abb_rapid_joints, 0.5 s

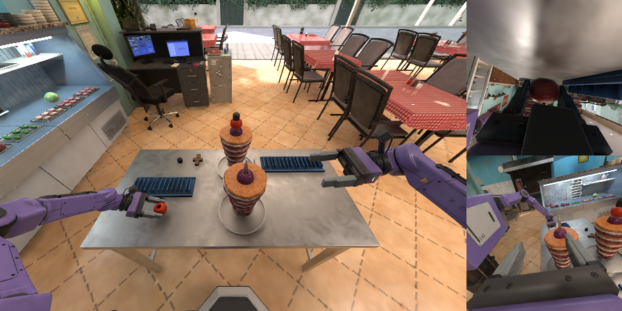R joints 160 94 23 112 11 -85 122, 415 -244 386, -1 99 -17, 100 1 0, 80. L joints 99 60 26 77 28 -70 65, 465 334 47, 8 -83 -55, 100 10 0, 57. Torso joints 782. Base. Head 0 45. Camera 132 0 721, 71 0 -70, 0 -100 0
T_ROB_R: MoveAbsJ [160.2,93.8,22.6,111.6,10.5,-84.8,121.9], vmax, fine, tool0;
T_ROB_R: g_MoveTo 80.2;
T_ROB_L: MoveAbsJ [99.5,59.5,25.9,77.2,28.0,-70.2,64.6], vmax, fine, tool0;
T_ROB_L: g_MoveTo 56.5;
Set_torso [782.3];
Set_base [0.0,0.0,0.0];
Set_head [0.1,44.8];

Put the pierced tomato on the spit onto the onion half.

T_ROB_R: MoveAbsJ [160.2,93.8,22.6,111.5,10.5,-84.8,121.9], vmax, fine, tool0;
T_ROB_L: MoveAbsJ [122.5,62.5,17.4,93.2,18.6,-65.3,75.8], vmax, fine, tool0;
T_ROB_L: g_MoveTo 50.6;
